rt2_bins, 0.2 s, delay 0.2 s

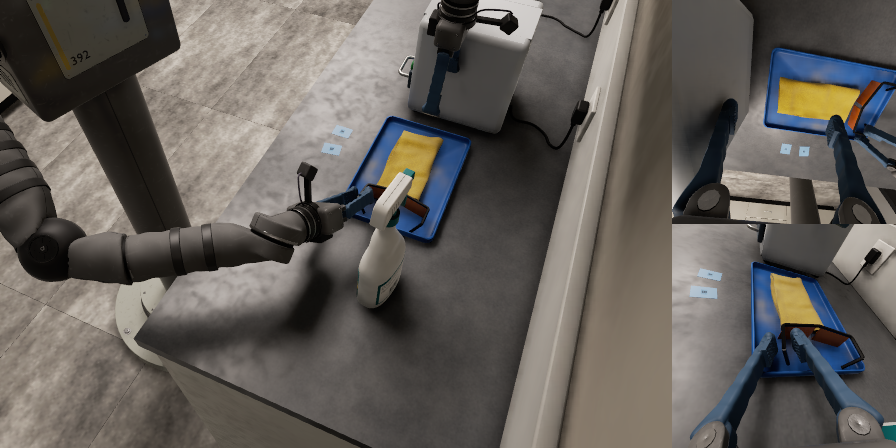R 566 192 39, 0 92 -40, 86 21 47, 20. L 566 433 165, 0 0 -100, 33 -95 0, 124. Camera 974 -336 859, -39 44 -81, 74 67 1

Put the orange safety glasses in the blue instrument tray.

0 126 119 137 128 128 128 214 128 128 128 128 128 128 0
